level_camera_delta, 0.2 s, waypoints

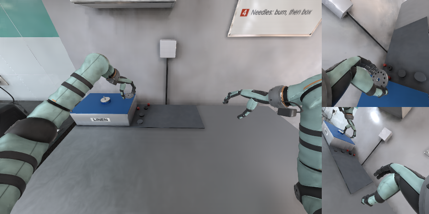R 279 260 328, -26 94 21, -39 -30 87, 62, tips 13 2 105, 18 77 105, 3 77 105. L -171 294 496, 0 100 0, -62 0 -79, 47, tips 12 -6 105, 18 -66 105, 4 -66 105. Base. Head 1 27. Camera 447, 0 61 79, 100 0 0

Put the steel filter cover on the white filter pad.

R500500500500500500501m500501500 L467498503500496501485t501480498i499512498m500508498 E501500
